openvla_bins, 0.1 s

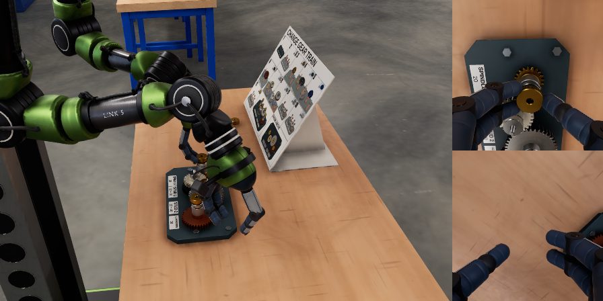R 11 126 807, 2 85 53, -79 -31 53, 38, tips 0 -28 145, 12 27 146, -12 27 147. L -63 13 1132, 1 84 54, 100 -1 0, 20, tips 0 23 145, 12 -14 146, -12 -14 146. Base. Camera 698, -2 -85 -53

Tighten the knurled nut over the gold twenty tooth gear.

128 128 128 128 128 128 77 128 128 128 128 128 128 128 128 128 128 128 128 128 141 135 9 128 127 128 128 128 128 128 129 128 128 128 128
